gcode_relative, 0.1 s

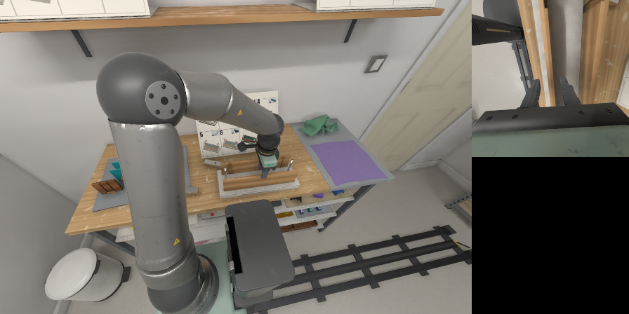R -256 -309 989, 0 0 -100, -2 -100 0, 36. Base. Head -100 48. Camera -81 72 1526, -12 -66 -74, -98 17 0

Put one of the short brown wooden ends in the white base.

G91 G1 X10.3 Y-2.3 Z15.3 A-0.1 B0.0 C0.2 S35.8
